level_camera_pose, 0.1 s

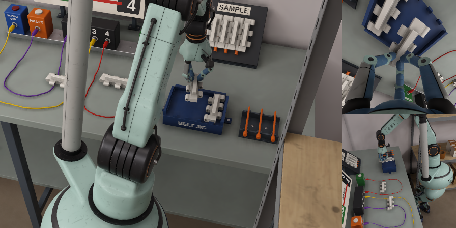R 112 941 1124, 4 100 1, -100 4 9, 7, tips 0 -16 145, 6 7 143, -6 7 142. Base. Camera 1054, 3 70 71, 100 -4 0
R528735531504600501400504509007t500500500i500500500m500500500 B500500500

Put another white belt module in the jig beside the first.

R533738524504600495402505520000t500515493i489490492m511491492
